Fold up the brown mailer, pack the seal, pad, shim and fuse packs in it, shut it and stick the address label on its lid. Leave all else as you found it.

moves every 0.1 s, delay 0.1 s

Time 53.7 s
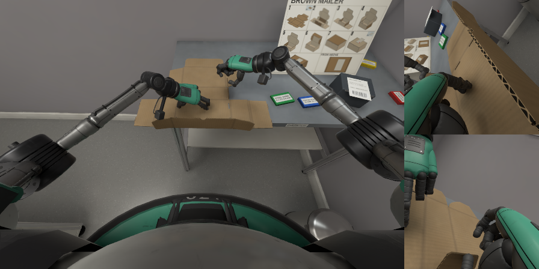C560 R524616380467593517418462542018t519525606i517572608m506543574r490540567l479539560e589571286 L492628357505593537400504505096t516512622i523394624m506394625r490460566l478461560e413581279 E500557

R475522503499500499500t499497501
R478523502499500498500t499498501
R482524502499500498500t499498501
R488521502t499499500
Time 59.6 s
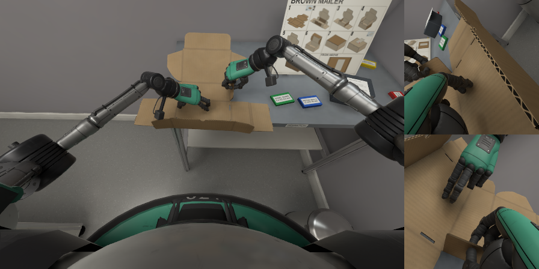C560 R532617368502598521400500509000t517537606i519551608m506545563r490543556l478542551e593564287 L492628356506593536400504506096t515511622i526393624m506394625r490460566l478461560e413581279 E500557

R498514476498502500500
R499519477498502500500 Li501517504
R498523480498502499500 Li501516504
R498525484499502499500 Li501516504
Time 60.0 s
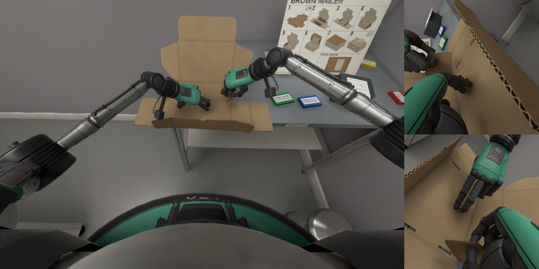C560 R531619359502598520401499512000t517537606i520551607m506545563r490543556l478542551e600565282 L492628356506593537400504506096t515511622i525392624m506394625r490460566l478461560e413581280 E500557

R500521492 Li501516504
R502517498498501500500i504483487 L497517501
R503513502 Li501517504
hold
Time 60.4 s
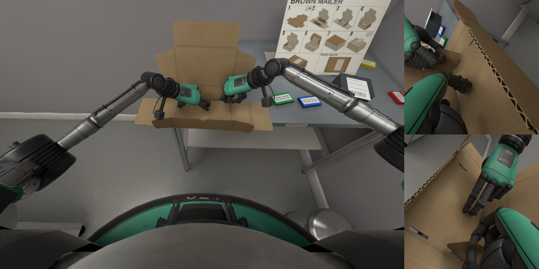C560 R530622356503598521401500514000t517536606i520550607m507546560r490543556l478542551e602566279 L492628357506593537400504506096t514511622i524392623m506394625r490460566l478461560e413581280 E500557

L498518502
hold
R503513502
R503515501
R503516500 L497518502
